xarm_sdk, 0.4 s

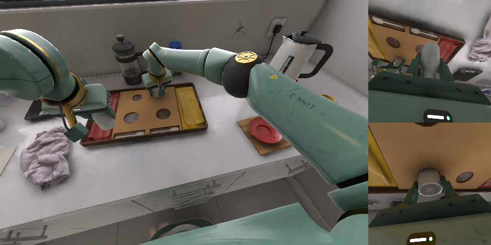R 692 4 37, 36 11 -93, -29 96 0, 52. L 463 161 159, 38 0 -92, 1 100 0, 43. Base. Head -12 52. Camera 168 -15 449, 60 -13 -79, -21 -98 0
right.set_servo_cartesian([692.4, 3.8, 36.7, 179.7, 22.0, -163.0])
right.set_gripper_position(404)
left.set_servo_cartesian([462.7, 160.7, 159.4, 180.0, 22.5, 179.2])
left.set_gripper_position(330)
base.move(0.0, 0.0, 0.0)
head.move(-12.0, 51.9)

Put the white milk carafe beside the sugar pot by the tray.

right.set_servo_cartesian([692.7, 2.8, 31.2, 179.8, 22.1, -163.0])
right.set_gripper_position(327)
left.set_servo_cartesian([462.7, 160.5, 159.7, 180.0, 22.6, 179.2])
left.set_gripper_position(251)
base.move(0.0, 0.1, 0.0)
head.move(-12.1, 51.9)
